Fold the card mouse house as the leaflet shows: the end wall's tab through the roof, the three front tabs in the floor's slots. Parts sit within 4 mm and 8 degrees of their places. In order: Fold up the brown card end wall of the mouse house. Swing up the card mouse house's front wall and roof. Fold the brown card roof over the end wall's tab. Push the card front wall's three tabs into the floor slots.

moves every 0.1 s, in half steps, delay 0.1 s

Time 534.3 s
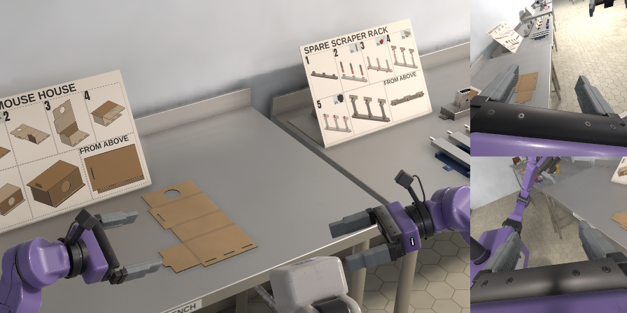C532 R550716521405526483484506599094e657740480 L465716526578522558546543422094e403764439

hold
B505500500
B516500500
B532500500
B546500500
B555500501
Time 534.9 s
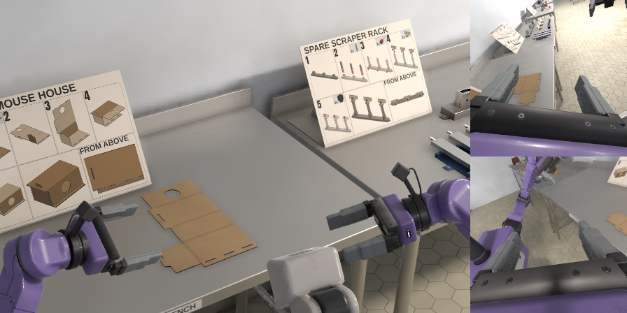C532 R549715529405526483484505599094e657740487 L464715534578522558546543422094e402764445

B557500501
B553500501
B545500500
B532500500
B516500500
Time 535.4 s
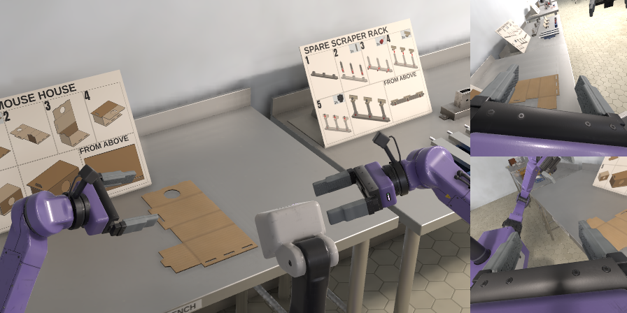C532 R546716557405526483484506598094e653740514 L460716562578522558546543422094e399764472

hold
hold
hold
hold
hold
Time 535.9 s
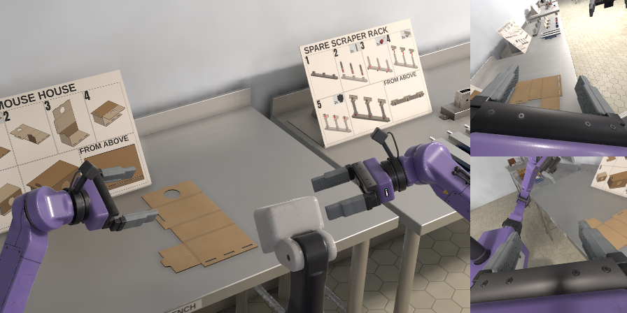C532 R545716558405526483484506599094e653740518 L460716563578522558546543422094e398764476

hold
hold
hold
hold
R500492500e500494500 L500492500e500494500
R500480500e500480500 L500480500e500480500
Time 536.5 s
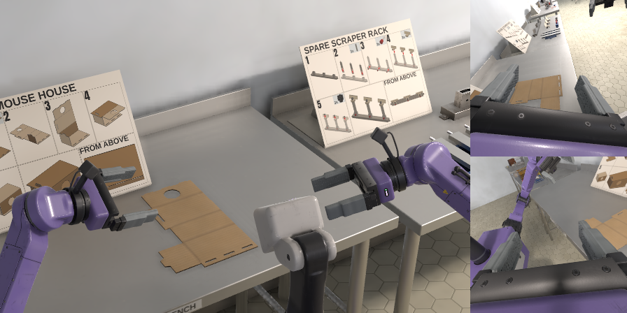C532 R545716558405526483484506599094e653740518 L460716563578522558546543422094e398764476

R500460500e500462500 L500460500e500462500
R500444500e498446501 L500444500e501446502
R500432500e497438499 L500432500e500436504
R500434500e497438499 L500434500e500438504
R500440500e500442500 L500440500e501442502
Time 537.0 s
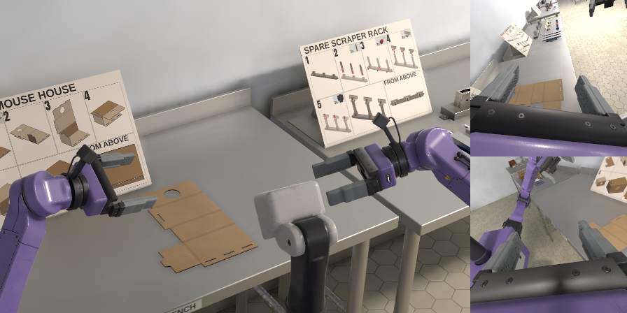C532 R545706558405526483484506598094e652733518 L460706564578522558546543422094e398756477

R500444500e500444500 L500444500e500444500
R502444499e500444500 L502444499e499444498
R502446499e502446499 L502446499e501446497
R500456500e504452500 L502458499e499454494
R500474500e504468500 L499474498
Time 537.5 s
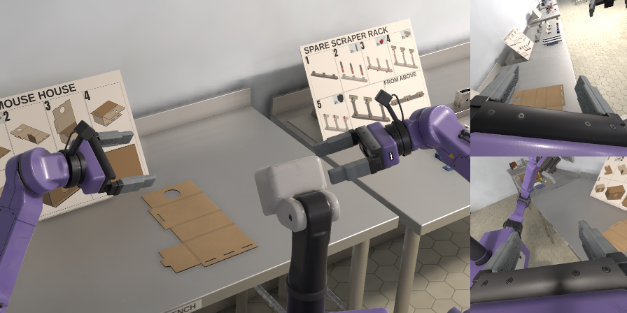C532 R545694558405526483484506598094e652721518 L460694563578522558546543422094e398744477

hold
hold
hold
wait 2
L504502507496500498500
L510506515490498495500
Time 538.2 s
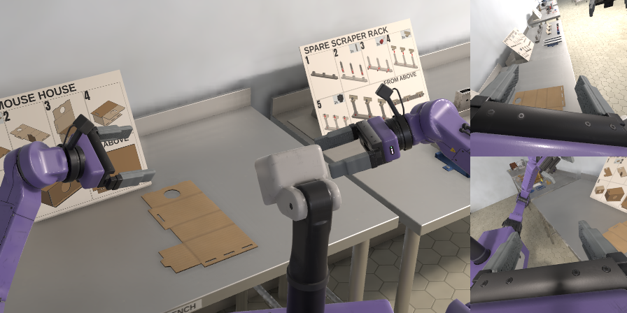C532 R545692558405526483484506599094e653717518 L460692563578522558546543422094e398740476

L518514529479496489500
L526522538470494486500
L531528546462492484500
L533534553456490483500
L534536554456488483500
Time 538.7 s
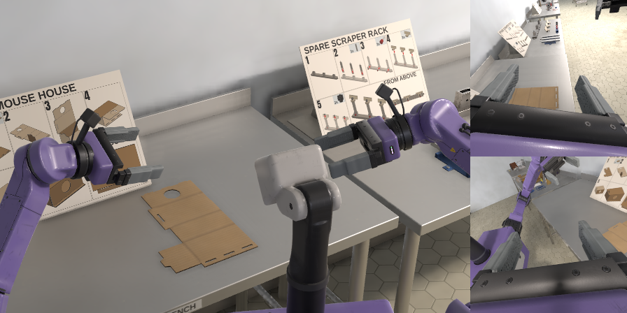C532 R545692558405526483484506599094e653717518 L464695569578525557551528418094e399737479

L534538554455486481500
L531540554456486483500
L528542553456484483500
L526546552454482484500
L525548551455480485500
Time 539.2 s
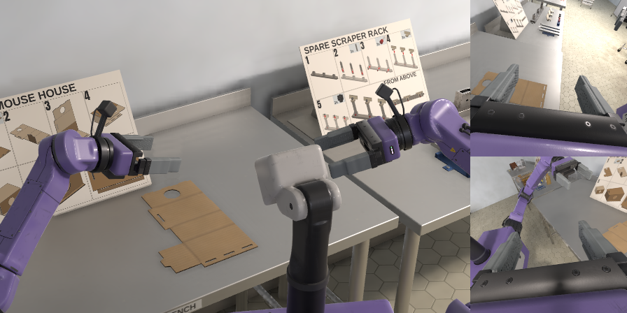C532 R545692558405526483484506599094e653717518 L470703580577533554559495420094e400732486

L521548548455478485500
L518548548458476486500
L515550547458474486500
L513552546459474488500
L507552545461472487500
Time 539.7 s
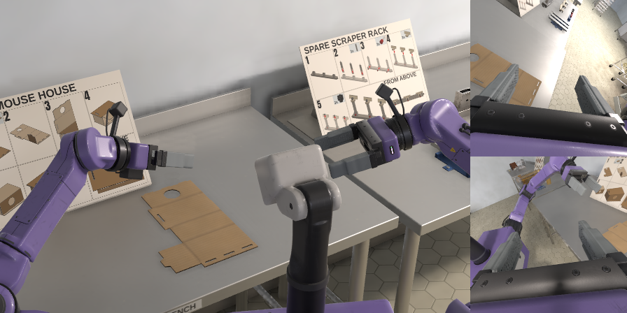C532 R545692558405526483484506599094e653717518 L475713590573543554568465436094e403727492

L502554544462470488500
L498554542462468488500
L495552541463466490500
L492548533465464489500
L493544526466464488500
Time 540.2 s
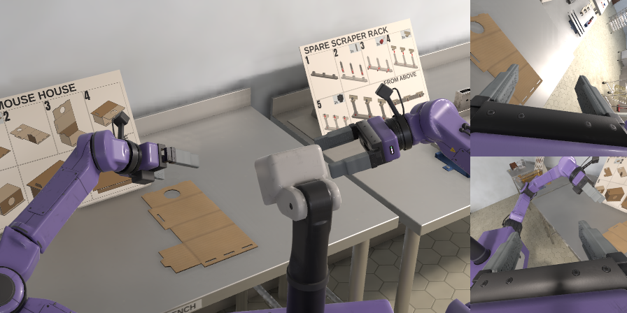C532 R545692558405526483484506599094e653717518 L475724599565552555575445464094e405723497

L491538513469462489500
L490532504471462488500
L491528496471460488500
L492526491471460488500
L494524490471460488500
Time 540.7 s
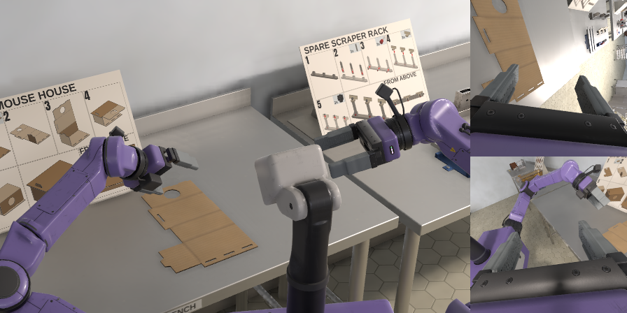C532 R545692558405526483484506599094e653717518 L474732602555560559575434497094e406721498

L494526490471460488500
L494526490471460488500
L494526490469460489500
L493526488469460489500
L493526488469462489500
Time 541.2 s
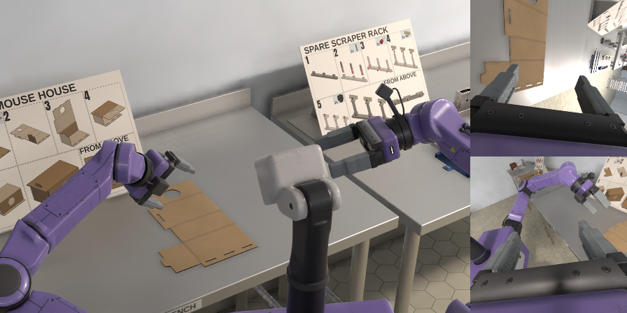C532 R545692558405526483484506598094e653717518 L472737600544567559564430532094e407718496

L494526487471462488500
R498502501500500500488 L494526487471462488500
R493510507501502497500 L494526487471460488500
R486524516500502493478 L494526487471460488500
R472546531500506486500 L494526487471460488500
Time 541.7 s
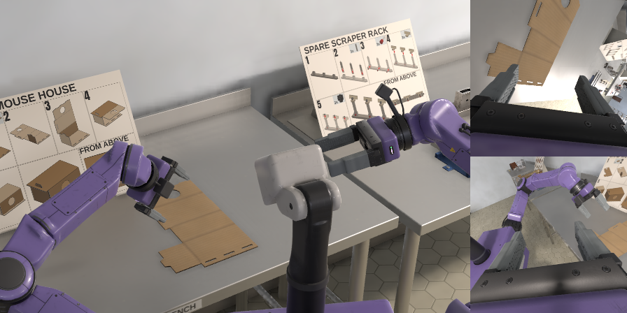C532 R545693559405527483484506599082e653717518 L471742597535576555545435561094e409715496

R459568547502508480488 L494526487471460488500
R447588562502510473500 L494526487469460489500
R439598569503512470488 L494526487469460489500
R437606573503512467500 L496526486469462489500
R438606574503514467488 L495526484471462488500
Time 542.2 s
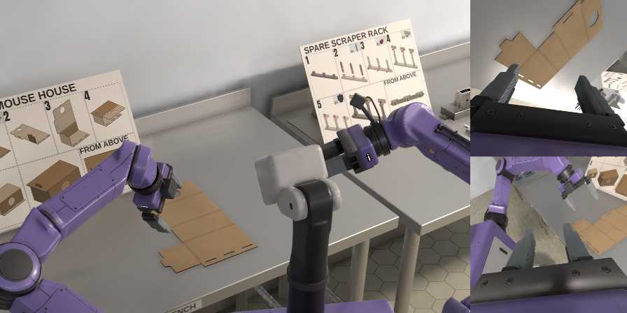C532 R537706568409540488490507599046e647711523 L470748595527584547519448583094e412712498

R438606574505514466500e430460543 L495526484471460488500
R438606574505514466488 L495526484471460488500
R438606574505514466500 L496526486471460488500
R438606574503514467489 L498524485471462488500
R438606574503514467500 L498524485471462488500
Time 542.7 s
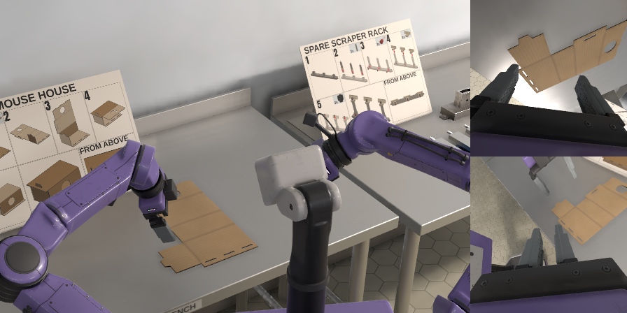C532 R524727583420560496500506600022e632702532 L469753592523590536491465593094e414710500

R438606574504514469488 L498524485471460488500
R438606574506514468500e387488549 L498524485471460488500e512490511
R440606573504514469500 L498526485471462488500
R442602569504512472500 L500530488472464489500
R445600563503510475500 L504540491475470490500
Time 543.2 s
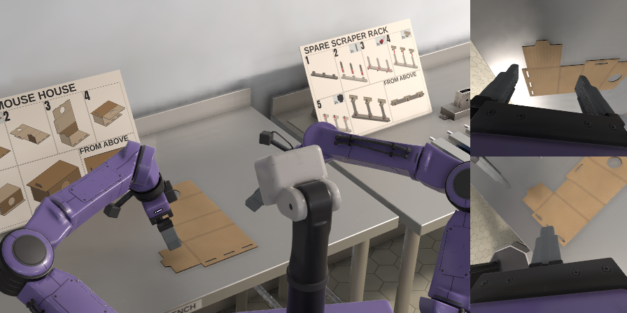C532 R512749598436577504510503599000e611698542 L468758589523594523463487592094e416708502

R451592550503508482500 L507554496483478492500
R459584540 L510564501490486495500
R469564526 L511560503
R480544517502502499500 L511548503
R489524509 L507528503
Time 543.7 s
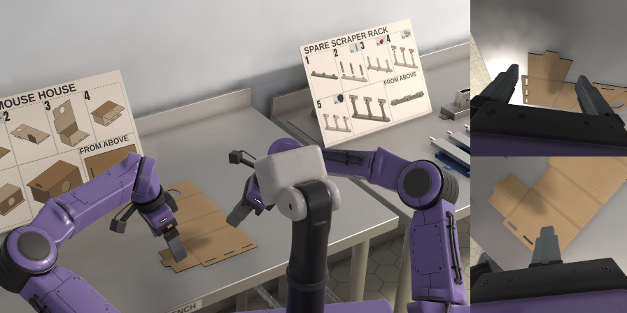C532 R502767608446584507514501599000e593703549 L470768588525596515448500586094e416710506

hold
hold
hold
hold
L503504501
L503510501
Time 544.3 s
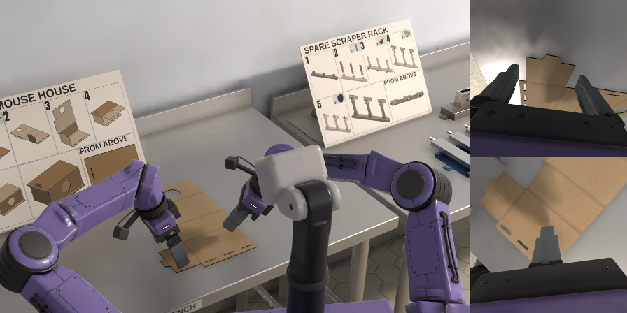C532 R501770609446584508515500599000e591704550 L470772588525596515448500585094e416711507

L504522502
R500500500 L505528504
L505528504
L505522504
hold
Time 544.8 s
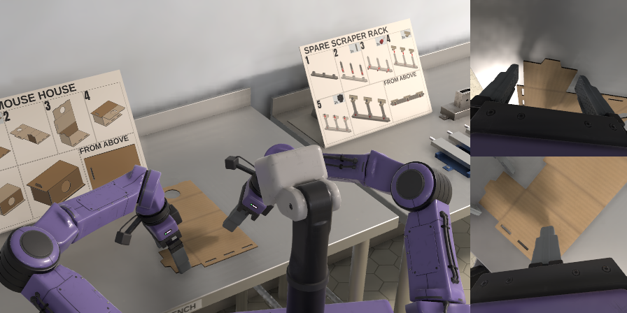C532 R501770609446584508515500599000e591704550 L471776589525596515448500586094e416712508

hold
L500502500
L500502500500500500486
hold
hold
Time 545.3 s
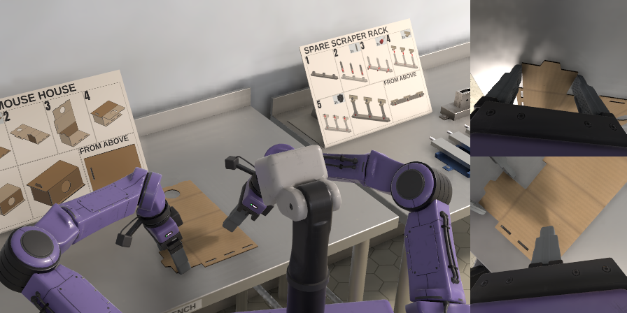C532 R501770609446584508515500599000e591704550 L471777589525596515448500586084e416712509

hold
L500502500500500500494
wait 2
R500502500 L501496502
R500504500 L501490502500498500500
R500508500 L501486502500496500500
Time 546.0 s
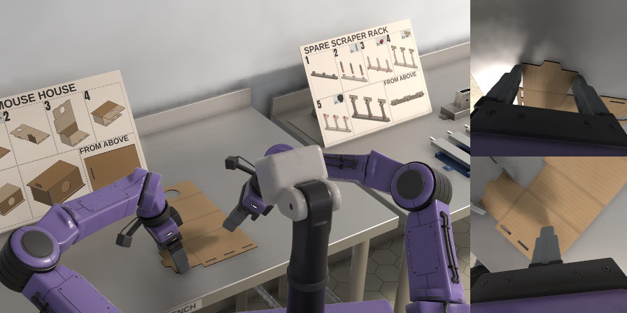C532 R501770609446584508515500599000e591704550 L471777589525596515448500585084e416712509

R501508502 L502486499500494500500
R501508502 L503490498500488500500
R501508502 L502496496500484500500
R500508500 L502498496500480500500
R500508500 L504498495500478500500
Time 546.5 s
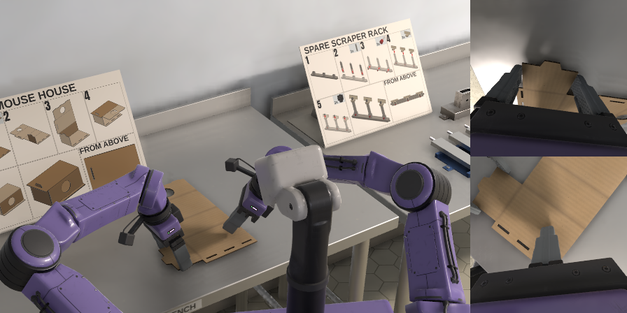C532 R501772609446584508515500599000e591705551 L472775589524596517442500582084e417711508

R500514500 L504498495500482500500
R500522500e504512510 L503500498500488500500
R502526499 L502496499
R500526500 L501492502500496500500
L503488501
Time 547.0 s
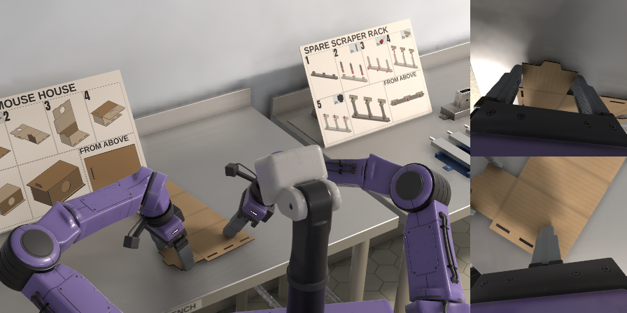C532 R501775609446584508515500599000e591706552 L472775588522596519434500576084e417710507

L504482502
R500514500 L508472509
L513462513
L520458521502500499500
L525458525505500497500
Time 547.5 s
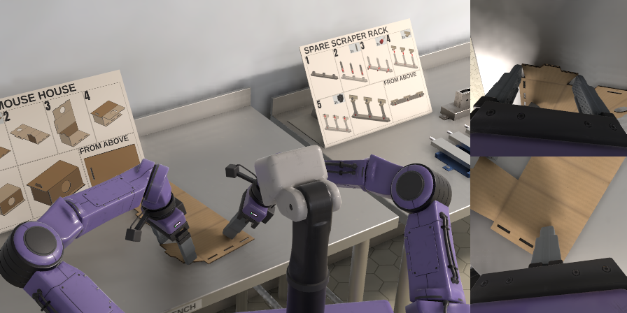C532 R501776609446583509515500599000e592707552 L474770589522596519434501575085e418709508

L531462530510500489500
L535466533515500483500
L538472535521500477500
L539478537523502476500
L541488538522500475500
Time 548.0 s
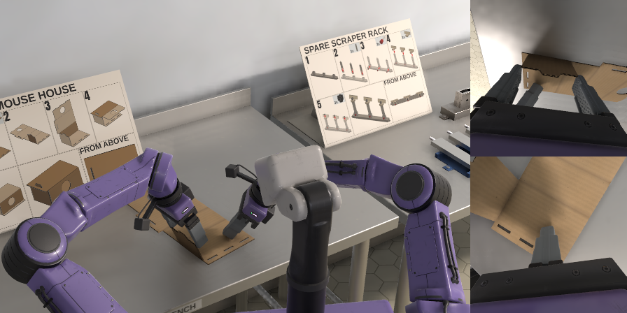C532 R501776609446583508515500599000e592707552 L480763595530592527434500575085e420708510

L541496538522500475500
L541506538522500475500
L539514537524500473500
L538522535524500473500
L535530533522500475500
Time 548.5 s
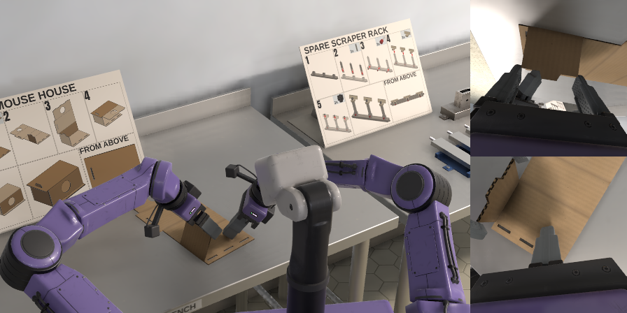C532 R501776609446583509515500599000e592707552 L488763602545580540434500575085e417713511

L530538529522500475500
L524544523518500477500
L518546517514500482500
L512546511508500490500
L507540507
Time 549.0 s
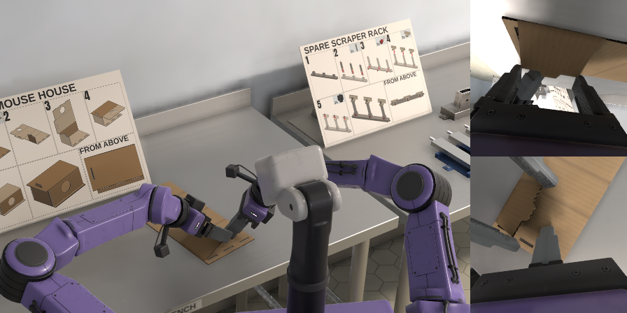C532 R501776609446583509515500599000e592707552 L494770607557565551434500575085e413722513

L502530503
L501520502
hold
hold
hold
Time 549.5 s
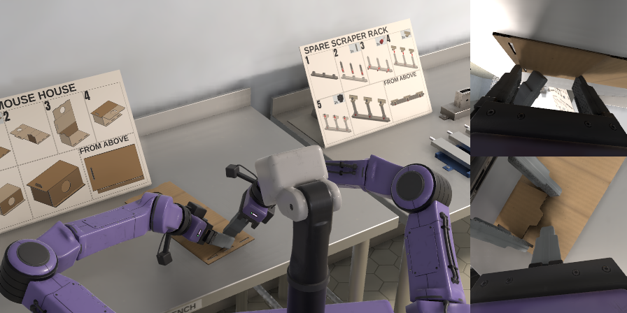C532 R501776609445583508515500599000e592707552 L495774608558564551434500575084e413723515

hold
hold
L497504499
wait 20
L496496498
L495486496
L490468492494500506500
L484458486487500513500
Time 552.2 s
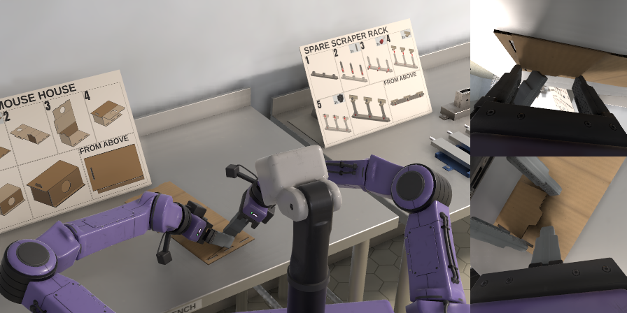C532 R501776609445583508515500599000e592707552 L495773608558564551434500575084e413723514

L476454480482500521500
L470456474477500524500
L465464470476500527500
L460472466475500528500
L461482468477500524500
